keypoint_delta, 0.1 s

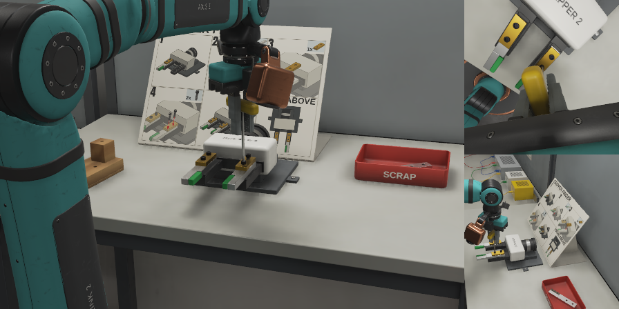R 12 387 1237, 1 100 0, 82 -1 57, 17. Base. Camera 536, -1 34 94, 100 2 0

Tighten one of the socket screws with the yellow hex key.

R501501501508500521487500477 B500500500
